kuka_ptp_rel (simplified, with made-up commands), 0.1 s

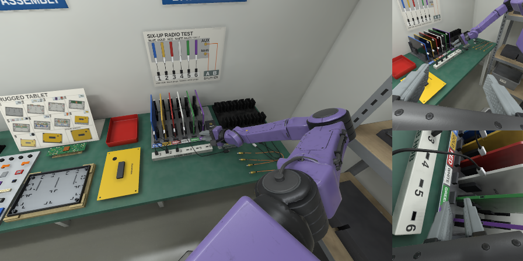R joints 50 91 87 101 79 -14 -74, 505 -467 882, 84 21 -51, 52 -2 85, 23. L joints 149 108 40 127 -14 -76 128, 383 217 1187, 13 -95 -29, -98 -8 -18, 94. Torso joints 819. Base. Head -42 47. Camera 109 -54 1534, 50 -46 -73, -67 -74 0

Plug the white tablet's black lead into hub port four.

R: PTP_REL {A1 0.38, A2 0.29, A3 0.25, A4 0.19, A5 -2.14, A6 2.57, A7 1.38}
L: PTP_REL {A1 0.03, A2 -0.09, A3 -0.07, A4 -0.02, A5 0.00, A6 0.08, A7 -0.05}
